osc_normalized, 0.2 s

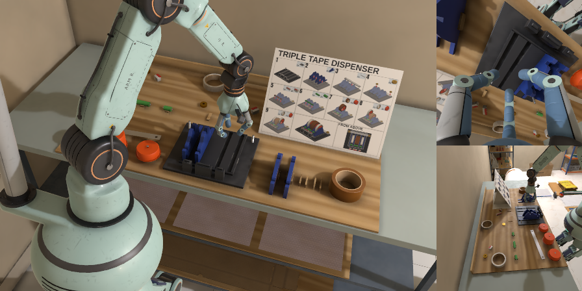R 364 -219 141, 0 1 -100, -4 100 1, 39, tips 0 -28 146, 24 14 146, -24 14 147. Base. Camera -612 -478 1035, 69 21 -69, 32 -95 3

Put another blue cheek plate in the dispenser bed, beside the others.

[-0.010, -0.224, -0.005, 0.000, 0.000, 0.000, 0.44, 0.000, 0.000, 0.000, 0.000, 0.000, 0.000, 0.000, 0.000, 0.000, 0.000, 0.000, 0.000]
